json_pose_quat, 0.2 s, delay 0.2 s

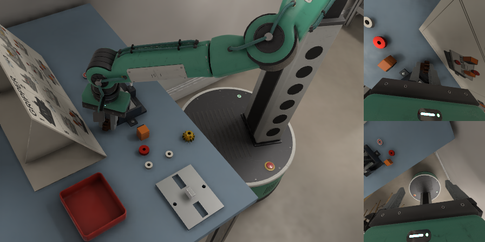R 494 -80 217, 0 0 -100, 0 -100 0, 110. L 629 309 27, 0 1 -100, 89 -46 -1, 22. Base. Camera 692 951 889, -24 -57 -79, -96 24 12
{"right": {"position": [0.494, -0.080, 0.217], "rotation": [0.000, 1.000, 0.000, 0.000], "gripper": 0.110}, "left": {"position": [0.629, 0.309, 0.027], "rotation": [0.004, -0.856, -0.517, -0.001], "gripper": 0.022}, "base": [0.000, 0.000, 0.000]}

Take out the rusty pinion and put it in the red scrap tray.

{"right": {"position": [0.495, -0.080, 0.217]}, "left": {"position": [0.622, 0.321, 0.066], "rotation": [0.003, -0.860, -0.510, -0.012], "gripper": 0.000}}
